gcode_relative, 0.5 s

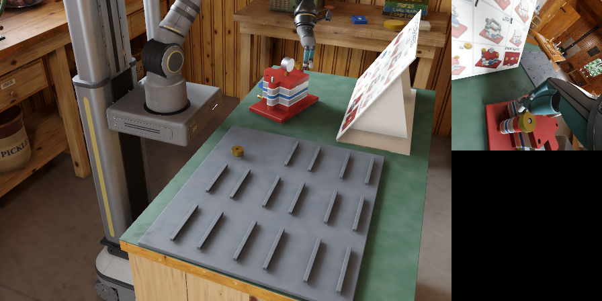R 463 173 122, 0 0 -100, 32 -95 0, 0, tips 23 48 100, 17 34 102, 4 39 104. Base. Camera 728 -1111 657, -32 77 -55, 92 38 -1

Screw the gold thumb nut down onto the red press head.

G91 G1 X0.4 Y-0.1 Z-0.2
M100 (thumb) -0.2 -3.1 4.3
M100 (index) -0.7 0.1 0.3
M100 (middle) 0.0 -1.6 -0.3
